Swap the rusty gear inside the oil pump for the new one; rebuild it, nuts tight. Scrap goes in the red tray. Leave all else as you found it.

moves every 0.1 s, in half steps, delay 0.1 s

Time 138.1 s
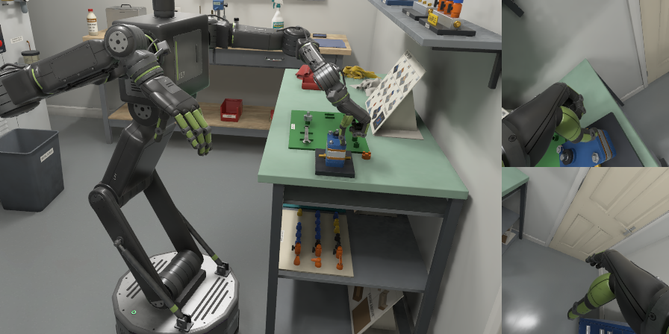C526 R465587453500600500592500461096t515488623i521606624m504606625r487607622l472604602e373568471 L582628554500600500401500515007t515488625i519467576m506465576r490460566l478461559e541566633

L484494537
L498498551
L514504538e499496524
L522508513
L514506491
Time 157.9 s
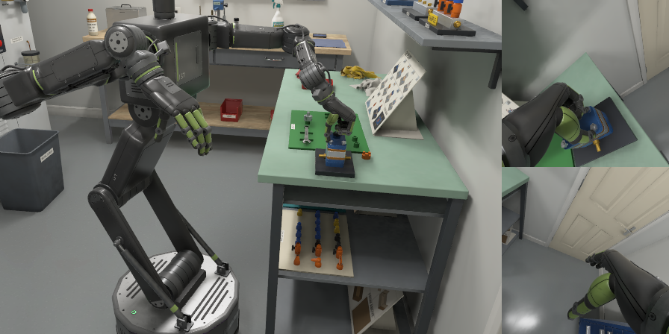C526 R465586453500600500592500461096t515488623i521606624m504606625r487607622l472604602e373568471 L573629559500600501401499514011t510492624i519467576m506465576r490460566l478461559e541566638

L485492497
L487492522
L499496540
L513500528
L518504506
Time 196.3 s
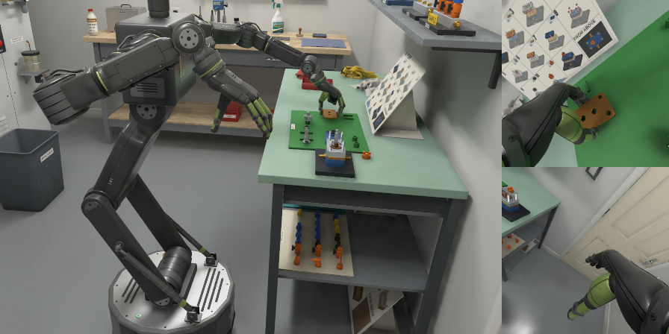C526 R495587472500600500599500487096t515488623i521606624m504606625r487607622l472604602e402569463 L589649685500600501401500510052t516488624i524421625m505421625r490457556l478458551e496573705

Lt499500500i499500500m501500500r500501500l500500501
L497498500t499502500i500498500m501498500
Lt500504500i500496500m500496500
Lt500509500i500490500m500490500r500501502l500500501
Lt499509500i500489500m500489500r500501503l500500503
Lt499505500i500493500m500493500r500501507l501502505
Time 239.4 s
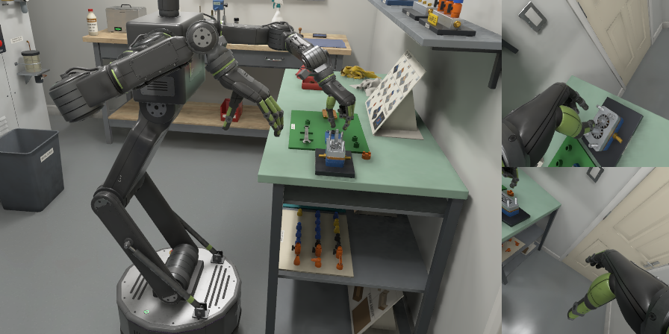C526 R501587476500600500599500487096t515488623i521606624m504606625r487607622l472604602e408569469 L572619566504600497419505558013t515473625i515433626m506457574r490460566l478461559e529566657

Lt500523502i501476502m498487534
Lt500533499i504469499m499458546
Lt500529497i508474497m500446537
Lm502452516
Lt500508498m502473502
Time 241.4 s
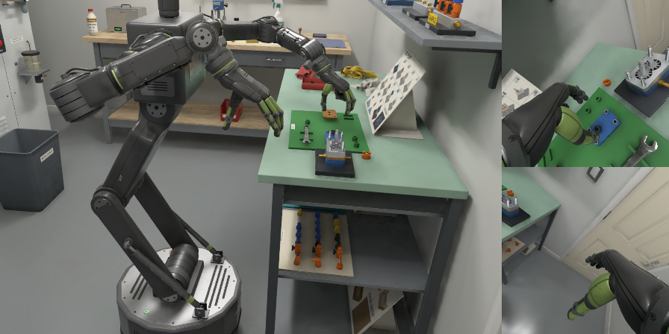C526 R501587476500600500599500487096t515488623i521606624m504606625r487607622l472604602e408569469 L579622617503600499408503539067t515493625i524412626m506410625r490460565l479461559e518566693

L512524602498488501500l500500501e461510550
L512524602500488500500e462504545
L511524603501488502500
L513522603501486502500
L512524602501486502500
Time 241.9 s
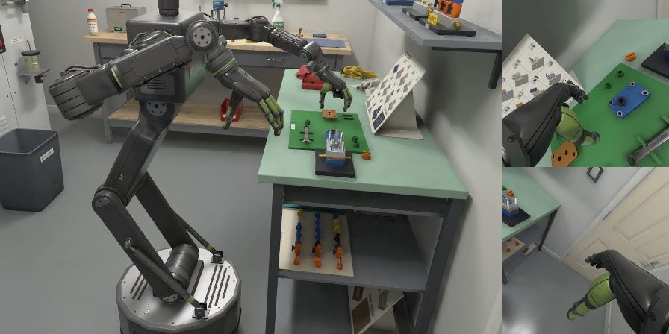C526 R501587476500600500599500487096t515488623i521606624m504606625r487607622l472604602e408568469 L583630648501600499404501527073t515497625i524409626m506409625r490460566l478461560e505568708

L511522600500488500500
L511522600500488500500
L511522600501488502500
L511520595501488502500
L509518586500488500500e485496513
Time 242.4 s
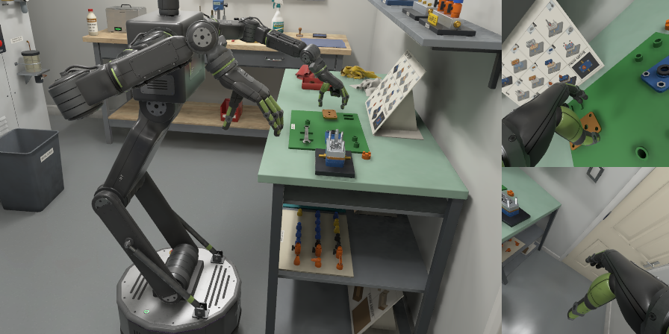C526 R501587476500600500599500487096t515488623i521606624m504606625r487607622l472604602e408568469 L587636672500600500401500517073t515497625i524409626m506409625r490460566l478461560e499570714

L507512562500492500500
L505506540
L501502520502498499500
hold
hold
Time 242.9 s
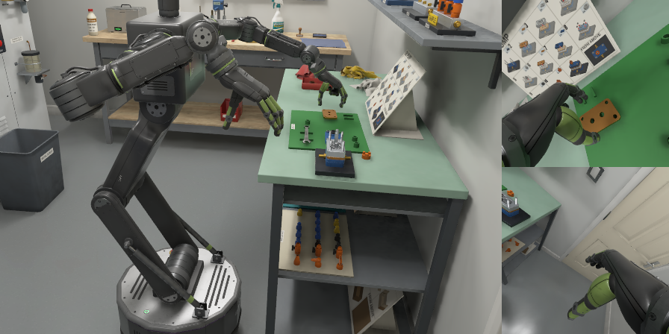C526 R501587476500600500599500487096t515488623i521606624m504606625r487607622l472604602e408569469 L589639684500600500401500512073t515497625i524409626m506409625r490460566l478461560e496570716

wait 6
L499498498
hold
hold
hold
L500514500500496500500
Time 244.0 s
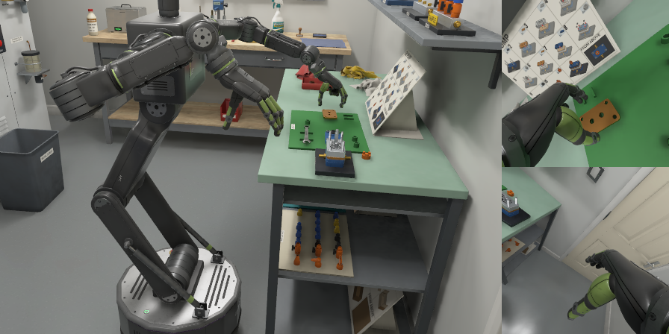C526 R501587476500600500599500487096t515488623i521606624m504606625r487607622l472604602e408569469 L589639684500600500401500512073t515497625i524409626m506409625r490460566l478461560e496570716

L500530500500492500500
L497534500
L498530501
L498526501
L497520500
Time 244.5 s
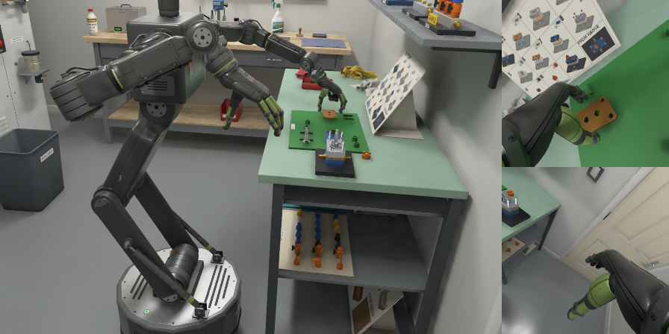C526 R501587476500600500599500487096t515488623i521606624m504606625r487607622l472604602e408569469 L589647684500600500400500508073t515497625i524409626m506409625r490460566l478461560e498573714

L497510500
L498502501
hold
hold
Lt500496500i500503500m500505500
hold
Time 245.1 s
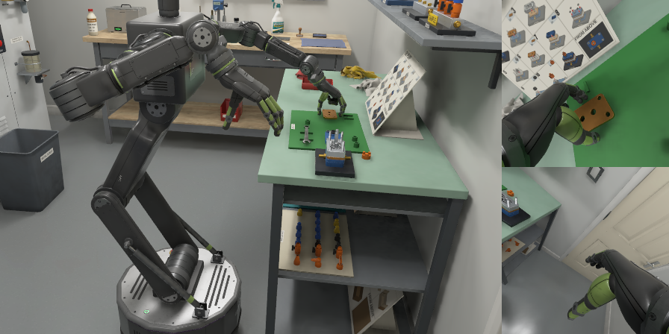C526 R501587476500600500599500487096t515488623i521606624m504606625r487607622l472604602e408569469 L589649684500600500400500508073t515497625i524409626m506409625r490460566l478461560e498574714

Lt500496500i500503500m500505500
Lt500496500i500503500m500505500
Li500504500m500505500
Lt500496500m500505500
Lt500497500i500504500m500505500
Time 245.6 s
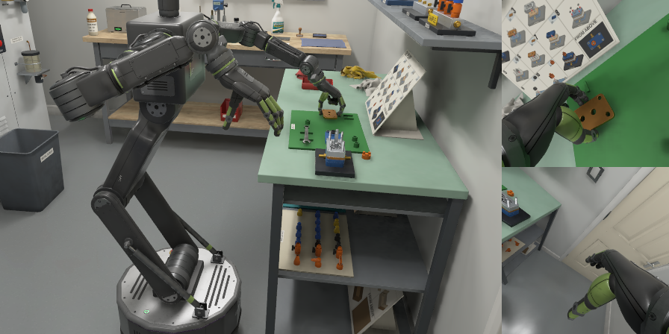C526 R501587476500600500599500487096t515488623i521606624m504606625r487607622l472604602e408569469 L589649684500600500400500508060t515491625i523414626m506418626r490460566l478461560e498574714

Lt500496500i500504500m500505500
Lt500501500i500504500m500500499
Li500504500
Li500505500
Li500501500
Lt500491500i500504500m500504500r500500499l500500499
Lt501481498i499508499m500508499r500500497l501500497
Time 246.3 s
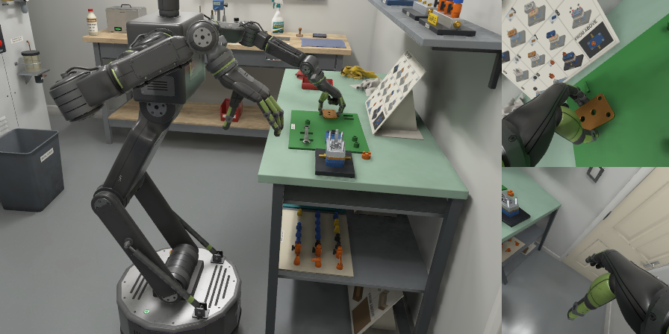C526 R501587476500600500599500487096t515488623i521606624m504606625r487607622l472604602e408569469 L589649684500600500400500508056t515491625i524420626m506420625r490460566l478461559e498574714

Lt502474496i499512498m500512498
Li499512498r500500497l501499497
Lt502475495i499515497m499514497r500500497l501499497
Lr500500497
Li499514498r500500497l500500498
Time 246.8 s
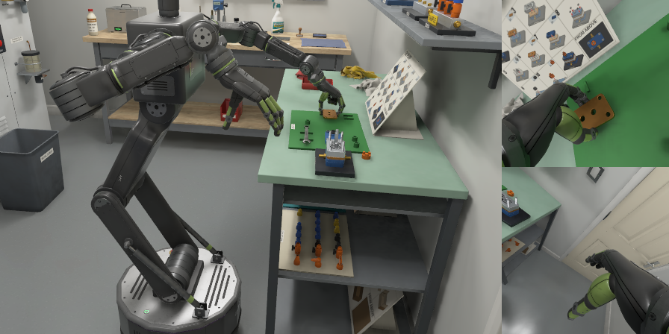C526 R501587476500600500599500487096t515488623i521606624m504606625r487607622l472604602e408569469 L589649684500600500400500508052t515489624i524422625m506421625r490460561l479460555e498574714

L497496500t501474496m500512497r500500497l500500498
L497488500
L498476501r500499498l500499498
L500458500
L499444496
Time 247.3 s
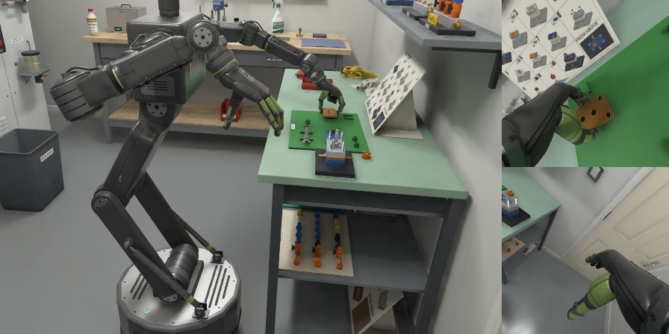C526 R501587476500600500599500487096t515488623i521606624m504606625r487607622l472604602e408569469 L589646684500600500400500508053t515489624i524422625m506422625r490460558l479460552e498573714

L496436480i499513498r500499499l500499499
L493438464
L491452440
L489468421500502500500t502473496r499499499e520486486
L488474414
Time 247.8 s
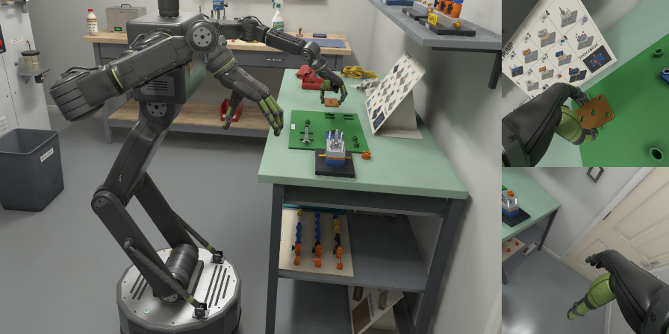C526 R501587476500600500599500487096t515488623i521606624m504606625r487607622l472604602e408569469 L587633674500600500400500508052t515489624i524422625m506422625r490459557l478458551e497569715

L486474415
L486476415
L485474413498502501500
L486474415
L486474415500502500500e538492461
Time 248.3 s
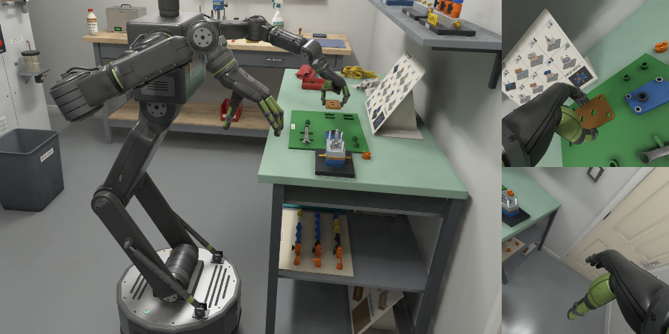C526 R501587476500600500599500487096t515488623i521606624m504606625r487607622l472604602e408569469 L584627648500600500400500510052t515489624i524422625m506421625r490458556l478458551e507568707

L486474415e539486457
L486474415
L486478415500502500500
L486474415
L486474418
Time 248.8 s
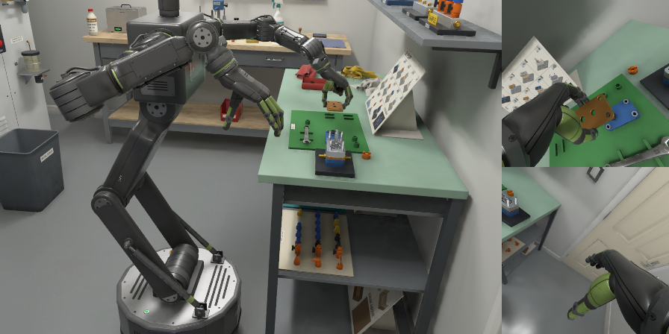C526 R501587476500600500599500487096t515488623i521606624m504606625r487607622l472604602e408569469 L581621625500600500401500511052t515489624i524422625m506421625r490458556l478458551e517566694

L486474415e535488439
L486478415499502498500e533486436
L485480416
L488484417500502500500
L486490415
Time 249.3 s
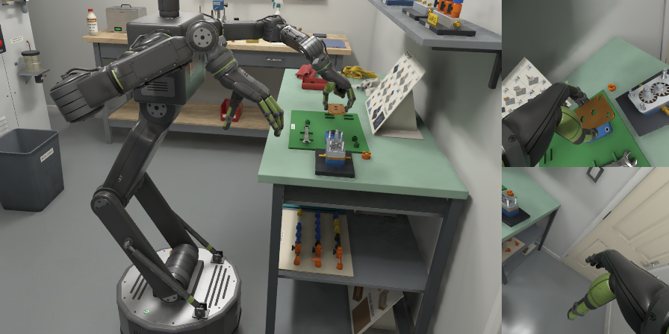C526 R501587476500600500599500487096t515488623i521606624m504606625r487607622l472604602e408569469 L577616601500600500401500512052t515489624i524422625m506421625r490458556l478458551e525564677

L485492413
L486494415499502498500e517498423
L486496415e513496419
L486498418e509500417
L486500431e505502428
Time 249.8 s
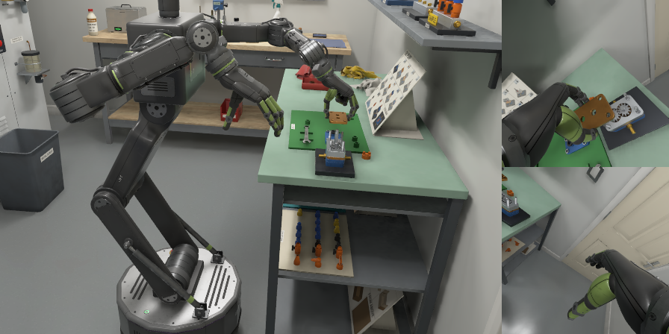C526 R501587476500600500599500487096t515488623i521606624m504606625r487607622l472604602e408569469 L574616577500600500401500513052t515489624i524422625m506421625r490458556l478458551e529564656

L490504448
L493510472500502500500
L496510493
L498508504
L498502504t503473496r500499499
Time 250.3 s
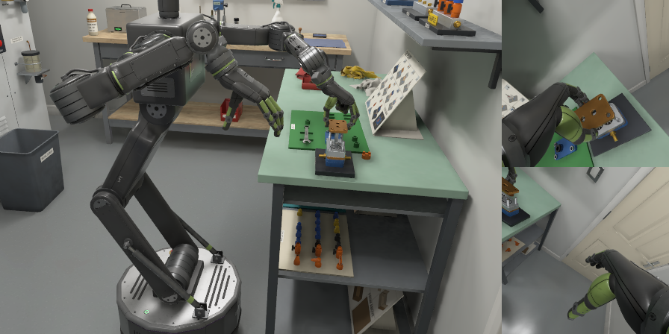C526 R501587476500600500599500487096t515488623i521606624m504606625r487607622l472604602e409569468 L573620570500600500401500514052t515489624i524422625m506422625r490458556l478458551e529566649

hold
hold
hold
hold
hold
hold
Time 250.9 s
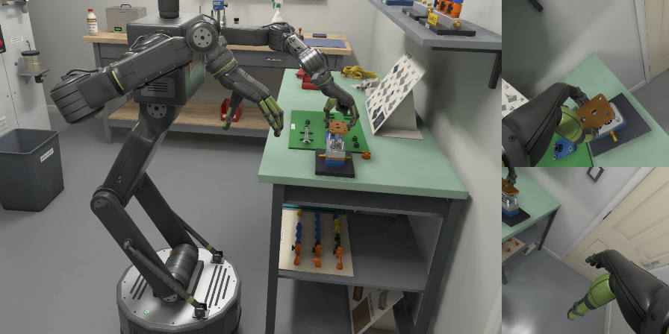C526 R501587476500600500599500487096t515488623i521606624m504606625r487607622l472604602e409569468 L573620570500600500401500514052t516489625i524422625m506422625r490457556l478458551e529566649

hold
L498494504
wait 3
L498504504
L498510504498502501500t501474495
L497512503
L498510501
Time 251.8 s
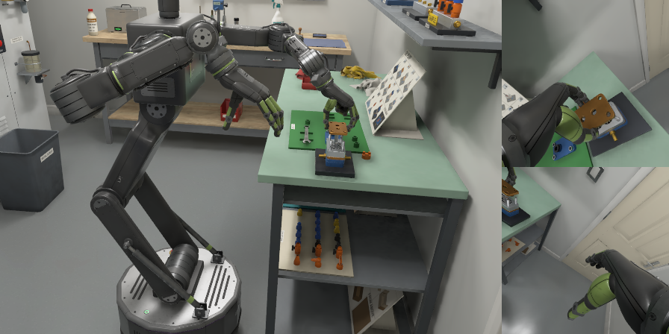C526 R501587476500600500599500487096t515488623i521606624m504606625r487607622l472604602e409569468 L573622570499600500401499515052t516489625i524422625m506422625r490457556l478458551e529567650

L498512501
L498512501
L497512503
L498510504
L498508504
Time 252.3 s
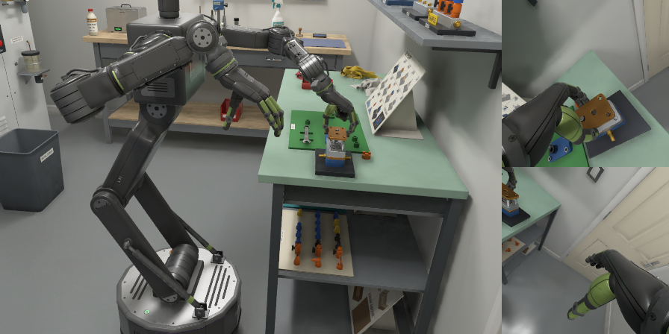C526 R501587476500600500599500487096t515488623i521606624m504606625r487607622l472604602e409569468 L573626570499600500401499515052t516489624i524422625m506421625r490457556l478458551e529570649

L498506501
L498502501
hold
hold
L497500503
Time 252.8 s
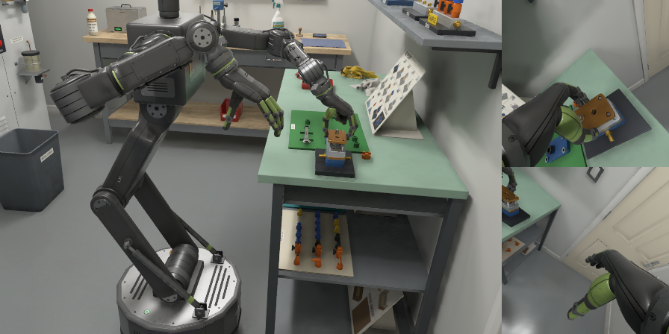C526 R501587476500600500599500487096t515488623i521606624m504606625r487607622l472604602e409569468 L573628570499600500401499515052t516489624i524422625m506422625r490457556l478458551e529571649

L497506503
L497510503
L497510503t500474496m499513497
L497508503
L497506503
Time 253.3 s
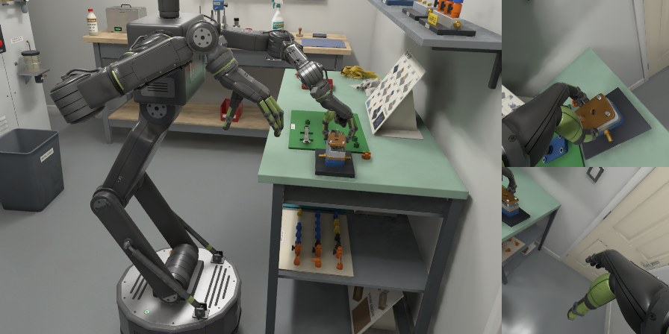C526 R501587476500600500599500487096t515488623i521606624m504606625r487607622l472604602e409569468 L573631570499600500401499515052t516489624i524422625m506422625r490457556l478458551e528572649

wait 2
L497496503
hold
L497498503
L497502503e499498496
L498506501e499498493
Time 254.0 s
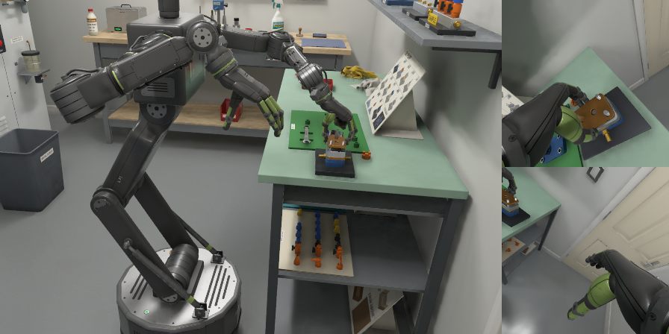C526 R501587476500600500599500487096t515488623i521606624m504606625r487607622l472604602e408569469 L573633570499600500401499515052t515489624i524422625m506421625r490457556l478458551e528573649

L498508501
L498508504
hold
hold
L497498503t500480498i499510499m500510498
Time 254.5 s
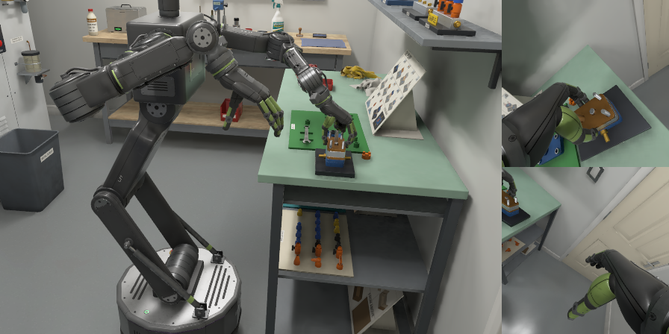C526 R501587476500600500599500487096t515488623i521606624m504606625r487607622l472604602e408569469 L573635570499600500401499515052t515489624i524422625m506422625r490457556l478458551e528574648

Lt500493500i500503500m500503500
Lt500501500i500499500m500499500
Lt500503500i500497500m500497500
Lt500505500i500495500m500495500
Lt500511500i500487500m500488500r500502504l500501504
Lt500507500i500490500m500490500r500501504l500501503
Lt500503500m500494500r500502507l501502506
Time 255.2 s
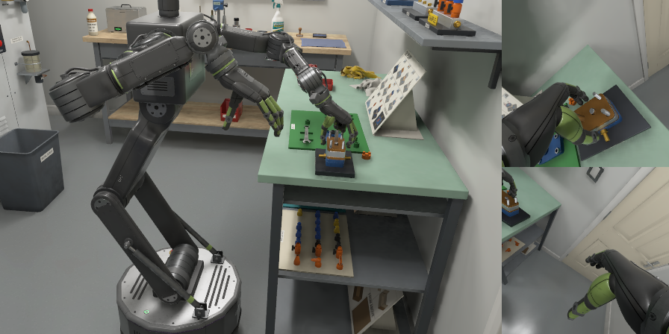C526 R501587476500600500599500487096t515488623i521606624m504606625r487607622l472604602e408569469 L573635570499600500401499515075t515499625i524409626m506410625r490459559l478459553e528574648

Ll500501503
Lt500499500r500500505l500500503
Li500501500r500500504l500500502
Lr500500505
Ll501500501
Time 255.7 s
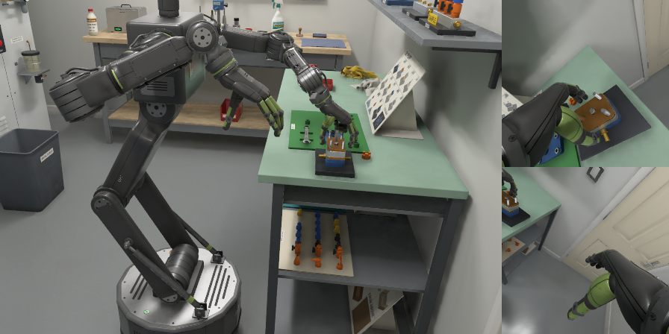C526 R501587476500600500599500487096t515488623i521606624m504606625r487607622l472604602e408569469 L573635570499600500401499515075t515498625i524409626m506408625r490460565l478460558e528574648

L498494501r500500503l501500501
L498476501r500500501
L498452501
L500438503
L498434507r500500498
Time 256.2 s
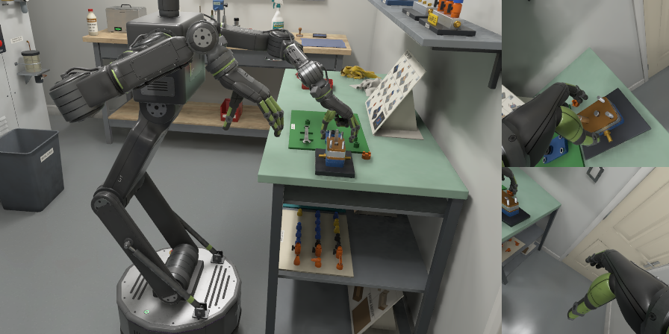C526 R501587476500600500599500487096t515488623i521606624m504606625r487607622l472604602e408569469 L573627570499600500401499515075t515498625i524409626m506408625r490460569l479461559e529570649

L501432526e502460524
L505442550r500500498
L512478576
L513516593500500500500r500500499
L512538599
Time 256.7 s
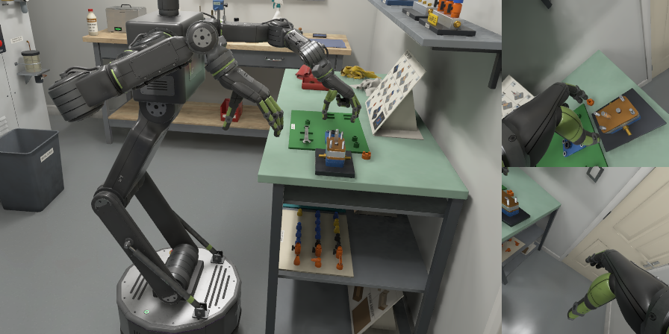C526 R501587476500600500599500487096t515488623i521606624m504606625r487607622l472604602e408568469 L575618585500600500401500515075t515498625i524409626m506408625r490460567l479461559e528565663

L512546599e483516577
L513548596
L513546593
L512544592500498500500
L511542585
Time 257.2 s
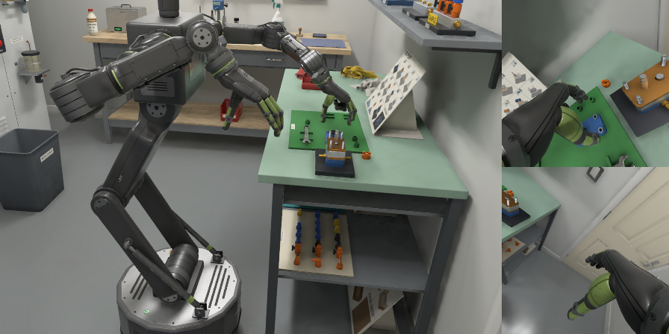C526 R501587476500600500599500487096t515488623i521606624m504606625r487607622l472604602e408569469 L579630608500600500401500515075t515498625i524409626m506408625r490460566l479461559e523570680

L507530562e481508537
L504518539e490502519
L503506519e495500509
L499502508
hold
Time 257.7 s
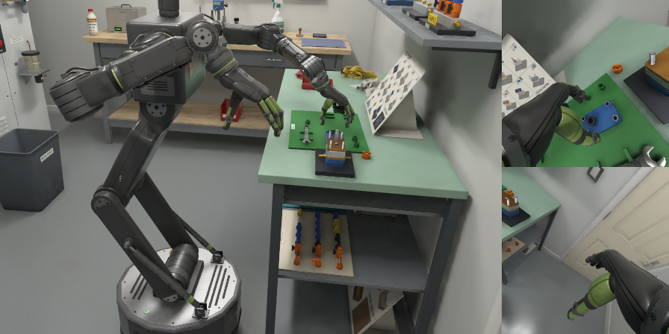C526 R501587476500600500599500487096t515488623i521606624m504606625r487607622l472604602e408569469 L581636620500600500401500514075t515498625i524409626m506408625r490460566l479461559e519572690

hold
hold
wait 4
L500514503
L500530503
L498540504500502500500
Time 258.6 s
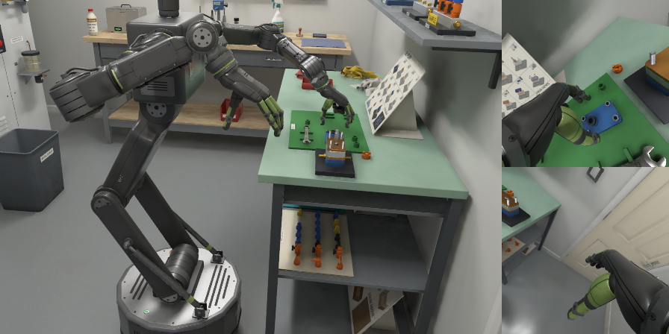C526 R501587476500600500599500487096t515488623i521606624m504606625r487607622l472604602e408569469 L581638620500600500401500514075t515498625i524409626m506408625r490460566l479461559e519574689

L500538503
L498534504
L497528503
L497522503
L498518501
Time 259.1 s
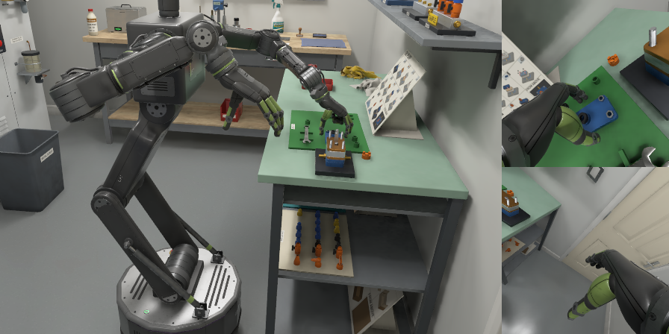C526 R501587476500600500599500487096t515488623i521606624m504606625r487607622l472604602e408569469 L581648620500600500401500515075t515498625i524409626m506408625r490460566l479461559e518579688

hold
L498502501
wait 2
Lt500497500i500504500m500505500
hold
Lt500497500m500505500
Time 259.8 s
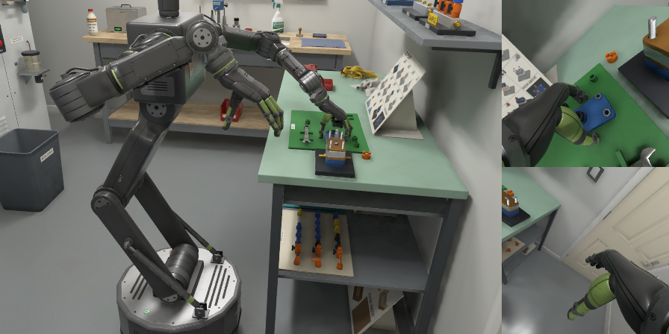C526 R501587476500600500599500487096t515488623i521606624m504606625r487607622l472604602e408569469 L581650620500600500401500515071t515497625i524411626m506411625r490460566l479461559e518579688

Lt500497500i500504500m500505500
Lt500497500m500505500
Lt500497500i500504500m500505500
Lt500497500i500504500m500505500
Lt500497500i500504500m500505500
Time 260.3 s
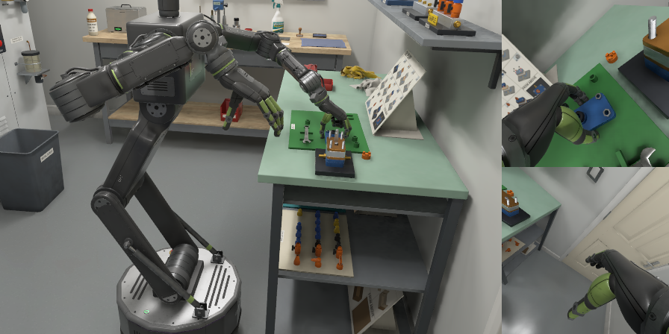C526 R501587476500600500599500487096t515488623i521606624m504606625r487607622l472604602e408569469 L581650620500600500401500515061t515493625i524416626m506418626r490460566l479461559e518579688

Lt500496500i500505500m500501500
Li500505500m500499500
Lt500501500i500502500
Lt500490499i500505499m500507498r500500499
Lt501478497i499511498m500513497r500500497l500500497
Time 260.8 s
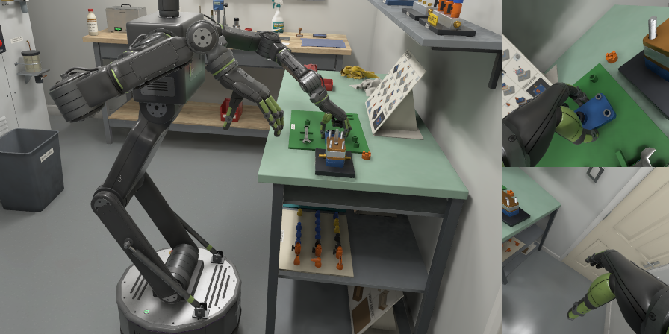C526 R501587476500600500599500487096t515488623i521606624m504606625r487607622l472604602e408569469 L581650620500600500401500515055t515491625i524421626m506420625r490460566l479461559e518579688

Lt502468494i499515497m500516496
Lr500500497
Lt502468494i499517497m500517496r500500497l501499498
Lr500500497l501499498
Lr500500497l501499498
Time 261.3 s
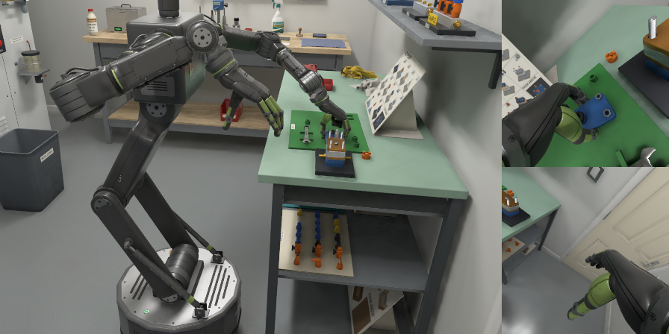C526 R501587476500600500599500487096t515488623i521606624m504606625r487607622l472604602e408569469 L581650620500600500401500515052t515489625i524422625m507422625r490460562l479460555e518579688

Li498516497r500500497l500500498
L498492501
L498484501r500499497l500500498
L500468503e503480503
L500454503e502472506
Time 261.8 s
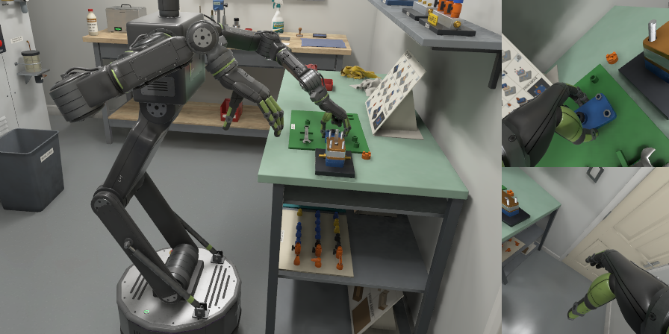C526 R501587476500600500599500487096t515488623i521606624m504606625r487607622l472604602e408569469 L581648620500600500401500515052t515489625i524422625m507422625r490460558l479459552e518579688

L497438497t503468493r500499499l500499499e502470506
L496430485e507468496
L493428470
L490432451r499499499
L488436439
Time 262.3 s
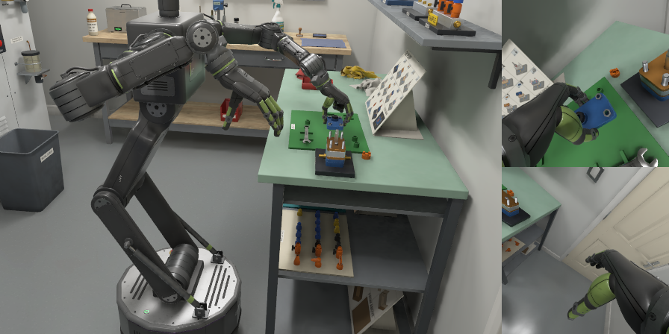C526 R501587476500600500599500487096t515488623i521606624m504606625r487607622l472604602e408569469 L580632615500600500401500515052t516489624i524422625m507422625r490459557l478458551e520571688

L487438438
L486440436
L488444432499498498500e521474444
L485456426e520478436
L485468419e519484429
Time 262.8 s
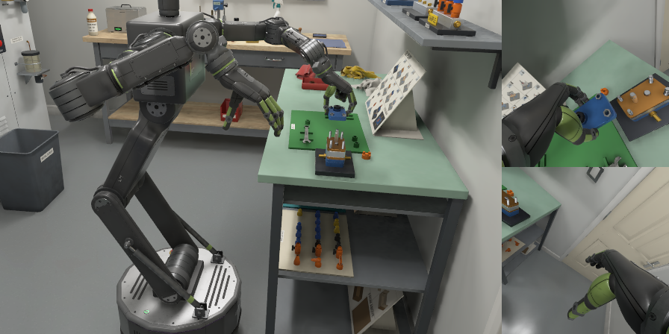C526 R501587476500600500599500487096t515488623i521606624m504606625r487607622l472604602e408568469 L577616594500600499401500514052t516489624i524422625m507422625r490458556l478458551e526563672

L483486418e515494425
L483494418e511498423
L484502425e505500428
L487508438
L489510459
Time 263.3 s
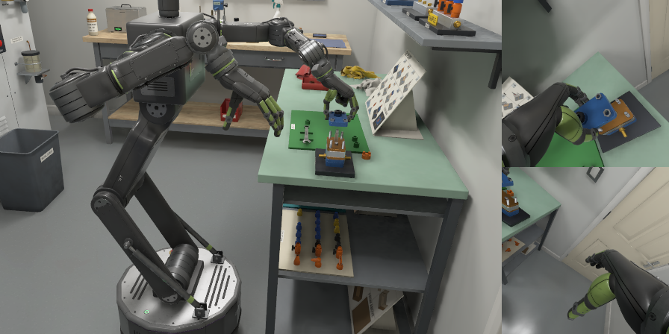C526 R501587476500600500599500487096t515488623i521606624m504606625r487607622l472604602e408569469 L573615574500600500401500514052t516489624i524422625m507422625r490458556l478458551e529563656

L494514484
L497512500
hold
L498500504
hold
